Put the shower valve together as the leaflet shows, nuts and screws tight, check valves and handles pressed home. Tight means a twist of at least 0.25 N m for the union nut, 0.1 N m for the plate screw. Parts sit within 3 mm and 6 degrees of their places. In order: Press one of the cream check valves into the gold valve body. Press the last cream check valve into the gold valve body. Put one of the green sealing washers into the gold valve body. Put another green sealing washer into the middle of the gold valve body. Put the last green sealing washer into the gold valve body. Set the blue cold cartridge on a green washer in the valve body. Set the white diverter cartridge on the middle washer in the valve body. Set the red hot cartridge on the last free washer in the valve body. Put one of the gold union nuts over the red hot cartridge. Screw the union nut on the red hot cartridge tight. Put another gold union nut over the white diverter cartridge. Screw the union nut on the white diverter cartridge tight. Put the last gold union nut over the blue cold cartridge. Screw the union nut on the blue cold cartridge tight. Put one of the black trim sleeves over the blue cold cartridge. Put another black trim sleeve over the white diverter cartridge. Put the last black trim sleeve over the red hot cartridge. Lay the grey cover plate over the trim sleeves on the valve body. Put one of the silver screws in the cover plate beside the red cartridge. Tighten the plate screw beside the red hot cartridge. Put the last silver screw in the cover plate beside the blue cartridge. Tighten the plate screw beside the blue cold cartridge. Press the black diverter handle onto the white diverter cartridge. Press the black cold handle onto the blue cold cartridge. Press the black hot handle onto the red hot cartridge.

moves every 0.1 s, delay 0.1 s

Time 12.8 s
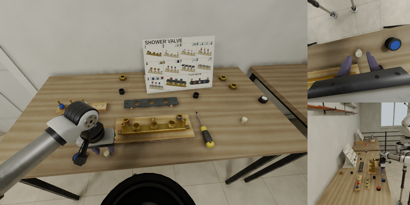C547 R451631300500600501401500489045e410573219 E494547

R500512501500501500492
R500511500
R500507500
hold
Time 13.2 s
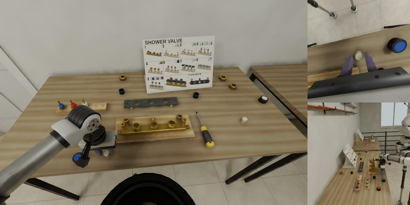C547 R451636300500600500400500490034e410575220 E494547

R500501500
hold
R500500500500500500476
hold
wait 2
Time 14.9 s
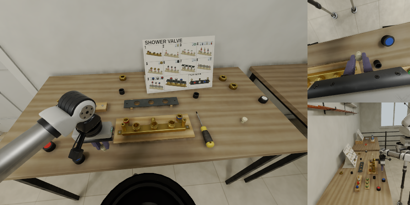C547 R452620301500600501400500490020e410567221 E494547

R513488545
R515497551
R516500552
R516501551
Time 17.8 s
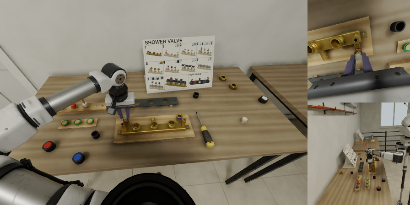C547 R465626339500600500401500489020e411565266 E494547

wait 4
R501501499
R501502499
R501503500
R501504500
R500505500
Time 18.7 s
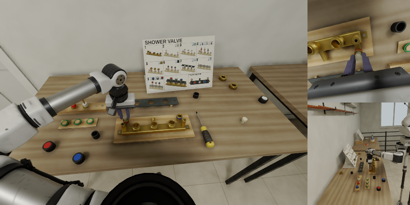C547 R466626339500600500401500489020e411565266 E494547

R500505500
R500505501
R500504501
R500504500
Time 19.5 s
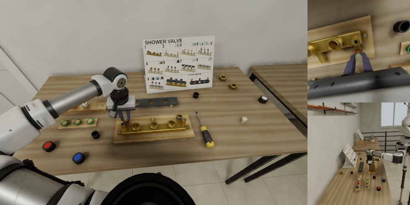C547 R466630339500600500401500489020e411567267 E494547

R500506500
hold
hold
R500501500
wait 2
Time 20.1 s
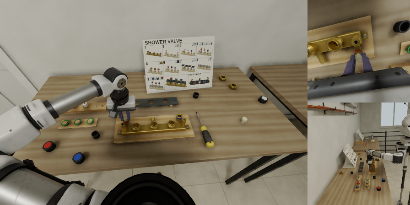C547 R466630339500600500401500489020e411567267 E494547

hold
hold
hold
R500500500
hold
R500499500
R500498500
hold
hold
hold
R500500500
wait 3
R500500500500500500520
hold
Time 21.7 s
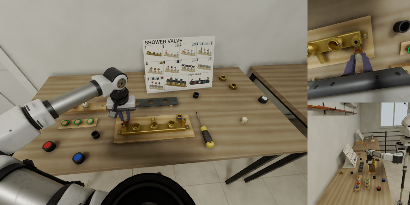C547 R466630339500600500401500489020e411567267 E494547

hold
hold
hold
hold
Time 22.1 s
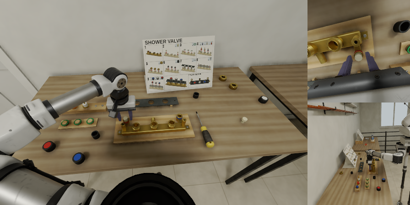C547 R466630339500600500401500489040e411567267 E494547

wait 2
R500489500
R501477500
R501464501
R505458500
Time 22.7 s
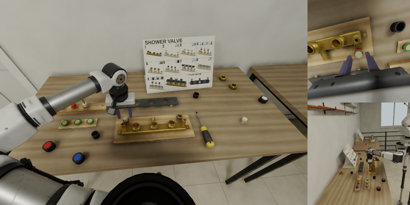C547 R466624339500600500401500489040e411564266 E494547

R517458501
R531464501
R544478502
R551491502
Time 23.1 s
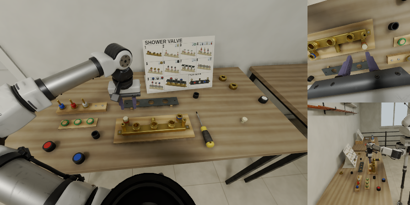C547 R474608339500600501401500489040e414556270 E494547

R555499502
R555500501
R555500501
R555500501500500499504
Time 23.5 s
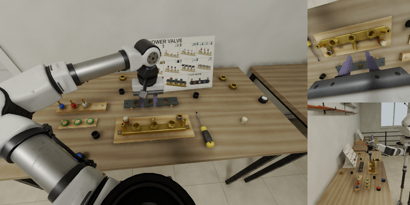C547 R493607340499600500401499489040e422552285 E494547

R555500502
R555500501
R555499501e536505540
R555499501500500500505e539508540
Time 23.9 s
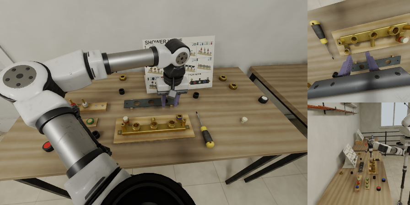C547 R515607340500600500401500489040e434549300 E494547

R555500501500500500505
R555501501500500500505
R555500501500500499497
R554501502
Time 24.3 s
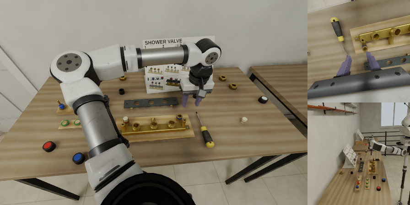C547 R540607340499600500401499489045e451550315 E494547

R554501502
R555501502
R556499502
R555499502
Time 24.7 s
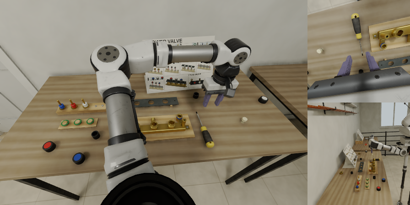C547 R563608341500600499401500489042e471550324 E494547

R555499503
R555500503501501500505
R555500502
R555501501
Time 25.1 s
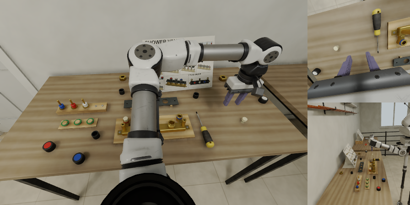C547 R585607342499600500401499490042e493551329 E494547

R554505501500500499500
R551513501500500499497
R539528502
R526540501
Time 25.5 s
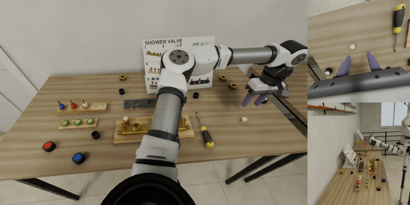C547 R606610343500600499401500490046e515554328 E494547

R513542502
R506537502
R502527501
R502519500
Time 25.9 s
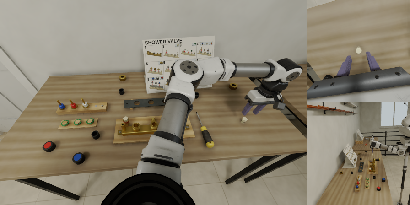C547 R611626343500600500401500490045e522562328 E494547

R501509500
hold
R500500500
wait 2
R499505500500500500497
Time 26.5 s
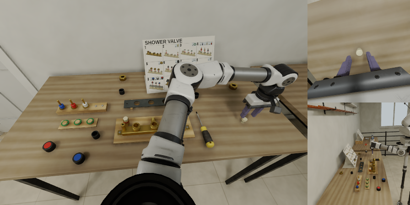C547 R612630343500600500401500490045e523565328 E494547

R499509499500500500492
R499514499
R499515499
R499513499
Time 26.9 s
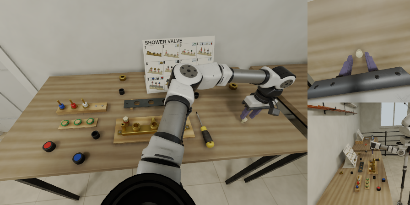C547 R612633343500600500401500490037e522566329 E494547

R500508500
R500504500
R500502500500500500503
hold
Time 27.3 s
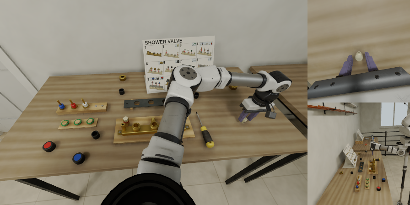C547 R611637343500600500401500490037e522568329 E494547

R500500500500500500474
hold
hold
hold
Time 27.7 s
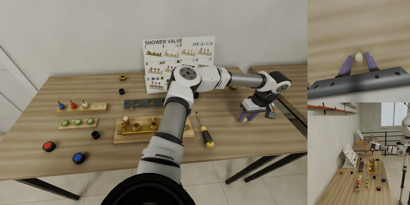C547 R611637343500600500401500490040e522568329 E494547

hold
hold
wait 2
R499491500
R499480500
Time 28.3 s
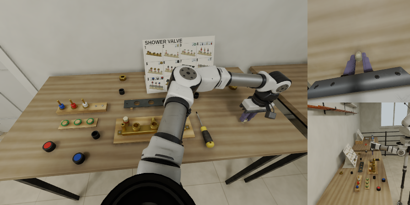C547 R611637342500600500401500490020e522568329 E494547

R500466500
R500458500
R492454500
R480457500
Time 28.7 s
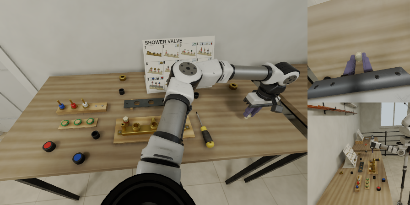C547 R611625342500600500401500490020e522563328 E494547

R465471501
R454486502
R448497502e449489503
R447499502
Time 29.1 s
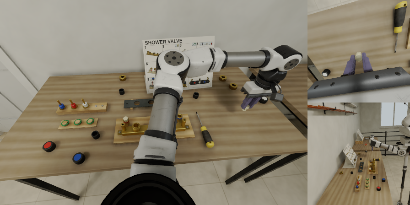C547 R599613343501600500401501490020e509555329 E494547

R447500502
R447500502
R446501502
R446501502
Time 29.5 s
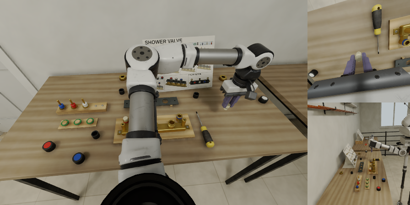C547 R578612344501600500401501490020e488552329 E494547

R447500501
R447501501
R447501501
R447501502
